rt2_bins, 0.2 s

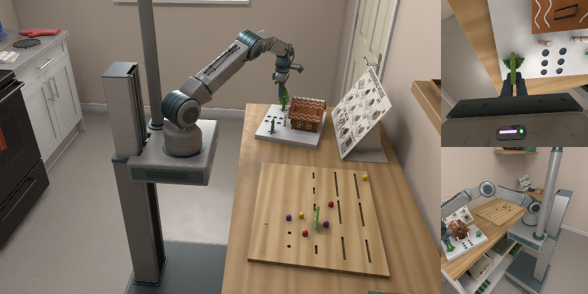R 439 559 110, 0 0 -100, -24 -97 0, 6. Base. Camera 359 -1272 984, -10 83 -55, 99 11 -1

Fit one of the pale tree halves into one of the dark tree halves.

0 129 128 127 128 128 128 247 128 128 128
